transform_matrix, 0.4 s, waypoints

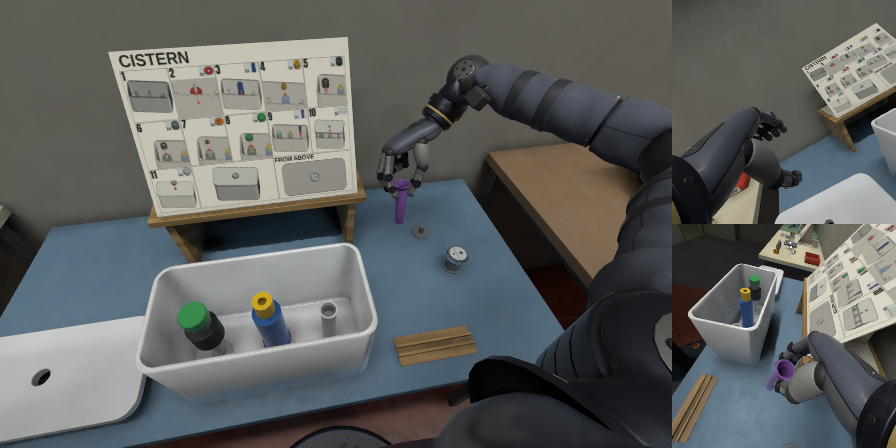R 458 -342 259, -38 15 -91, 45 89 -4, 14, tips 15 32 124, 23 60 125, 6 61 125, -11 42 56, -22 42 51. L 429 381 364, 47 -36 -81, -77 28 -57, 65, tips 15 -6 124, 21 -86 126, 4 -87 126, -13 -87 122, -27 -87 110. Base. Head -26 49. Camera 120 -34 667, 59 -28 -76, -44 -90 0
right matrix: -0.806 0.452 -0.382 0.458 0.429 0.891 0.151 -0.342 0.408 -0.042 -0.912 0.259; gripper: 0.014; thumb: 0.015 0.032 0.124; index: 0.023 0.060 0.125; middle: 0.006 0.061 0.125; ring: -0.011 0.042 0.056; little: -0.022 0.042 0.051
left matrix: -0.430 -0.770 0.471 0.429 -0.891 0.278 -0.358 0.381 0.145 -0.574 -0.806 0.364; gripper: 0.065; thumb: 0.015 -0.006 0.124; index: 0.021 -0.086 0.126; middle: 0.004 -0.087 0.126; ring: -0.013 -0.087 0.122; little: -0.027 -0.087 0.110
base: 0.000 0.000 0.000
head: -0.452 0.861

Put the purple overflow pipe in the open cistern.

right matrix: -0.932 0.107 -0.347 0.412 0.097 0.994 0.046 -0.221 0.350 0.009 -0.937 0.324; gripper: 0.000; thumb: 0.015 0.047 0.119; index: 0.022 0.053 0.123; middle: 0.006 0.054 0.122; little: -0.021 0.042 0.051
left little: -0.027 -0.089 0.109
head: -0.449 0.861
